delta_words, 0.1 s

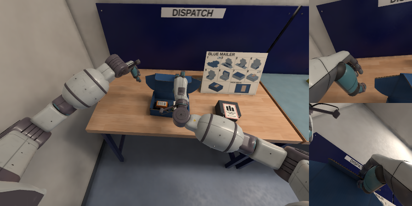R 142 467 587, 14 34 93, 5 -94 34, 2, tips 22 51 151, 30 74 156, 6 74 156. L -109 518 675, 37 91 18, 26 8 -96, 32, tips 22 -31 153, 30 -84 154, 6 -84 154. Base. Camera 695, 0 76 65, 100 0 0

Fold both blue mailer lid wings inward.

R left 1 up 14 near 5 tipnear 5 tipleft 1 close 2t500502499i499498499m499498500 L up 1t500500500i500500500m500500500 B500500500
